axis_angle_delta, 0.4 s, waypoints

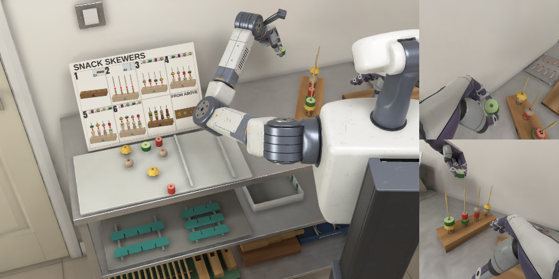R 536 -93 153, -3 48 -88, 94 32 14, 96, tips 15 -12 123, 21 106 124, 4 106 125, -13 107 122, -28 104 102. L 680 178 229, -3 -50 -87, -100 6 0, 15, tips 15 -26 124, 15 -68 125, 6 -45 64, -10 -41 58, -21 -40 52. Base. Camera -840 372 1261, 72 3 -69, 2 -100 -1

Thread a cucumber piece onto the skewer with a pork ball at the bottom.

right position: 0.0 0.0 0.0
left position: 4.2 -6.9 1.7; rotation: -0.02 -0.07 -1.00 6.2; gripper: 0.0; thumb: 0.0 -0.6 -0.1; index: 0.0 0.7 -0.1; middle: 0.0 0.0 0.0; ring: 0.0 0.0 0.1; little: 0.0 0.0 0.0
base: 0.0 0.0 0.0
